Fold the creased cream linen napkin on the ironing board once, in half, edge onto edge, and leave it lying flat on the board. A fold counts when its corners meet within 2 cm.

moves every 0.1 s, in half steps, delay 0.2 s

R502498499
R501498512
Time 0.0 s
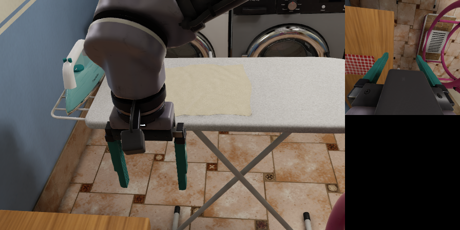C538 R482614351500600500599500488080e574521358

R500498530500498500500
R499498558
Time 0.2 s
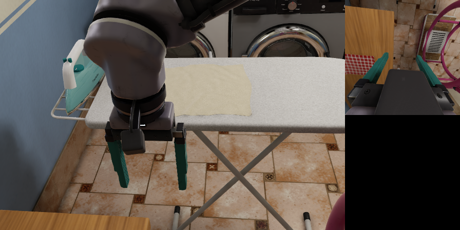C538 R482614351500600500599500489080e574521358

R495500581500496500500
R496502598500496500500
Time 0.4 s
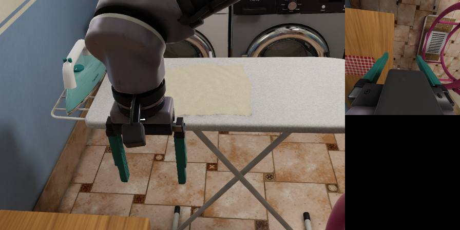C538 R482614357500600500599500489080e574521361

R496502605500496500500
R496502608500496500500
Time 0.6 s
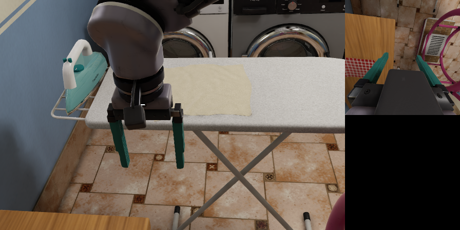C538 R481615367500600500600500491080e573521365

R494504609500496500500
R494506609501496502500
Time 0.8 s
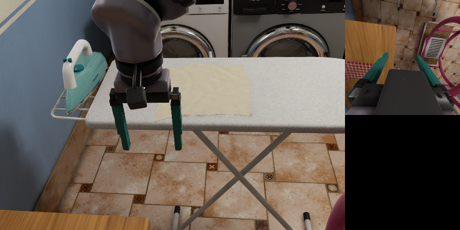C538 R480615379500600500600500492080e572523371

R494508609501496502500
R496506608500496500500
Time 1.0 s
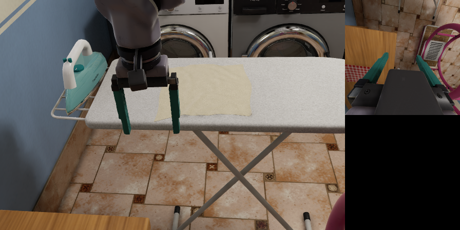C538 R479616390500600500600500494080e571525376

R495510611500496500500
R495510606501496502500
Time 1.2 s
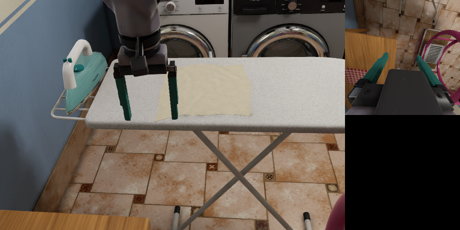C538 R479617399500600500600500495080e571526379

R495512601500496500500
R497510590500496500500
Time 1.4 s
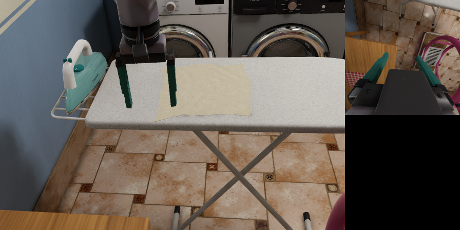C538 R478618413500600500600500497080e569531388

R497508577
R497506557
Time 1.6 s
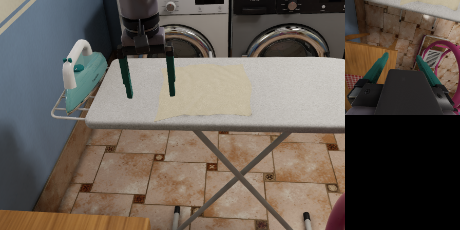C538 R477619421500600499600500498080e568533391

R498506541
R500500523
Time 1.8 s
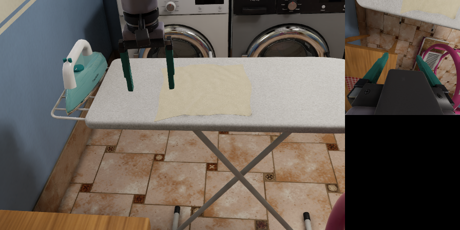C538 R477621430500600499600500499080e566539397

hold
hold
